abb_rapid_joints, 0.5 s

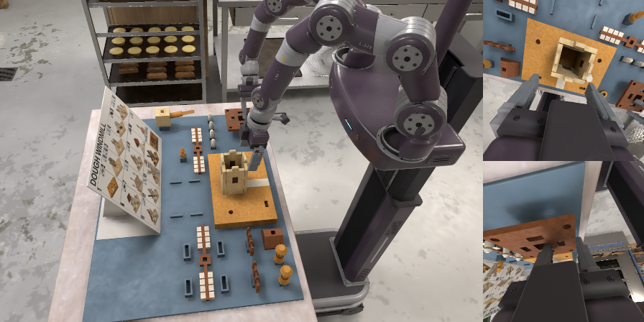R joints 41 57 50 57 36 48 16, 347 -309 973, -1 60 -80, -100 -1 0, 47. L joints -29 29 41 90 -23 13 57, 413 12 1096, 16 1 -99, 10 -100 0, 94. Torso joints 976. Base. Camera 572 759 1914, -12 -66 -74, -99 13 5
T_ROB_R: MoveAbsJ [41.2,57.3,49.8,57.4,36.4,48.1,15.7], vmax, fine, tool0;
T_ROB_R: g_MoveTo 46.9;
T_ROB_L: MoveAbsJ [-29.3,29.0,40.9,90.4,-22.9,13.0,57.0], vmax, fine, tool0;
T_ROB_L: g_MoveTo 93.5;
Set_torso [975.9];
Set_base [0.0,0.0,0.0];

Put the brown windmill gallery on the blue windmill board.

T_ROB_R: MoveAbsJ [41.6,58.3,49.4,56.6,36.0,48.0,15.6], vmax, fine, tool0;
T_ROB_R: g_MoveTo 37.4;
T_ROB_L: MoveAbsJ [-31.0,30.1,40.6,89.8,-23.9,12.1,54.3], vmax, fine, tool0;
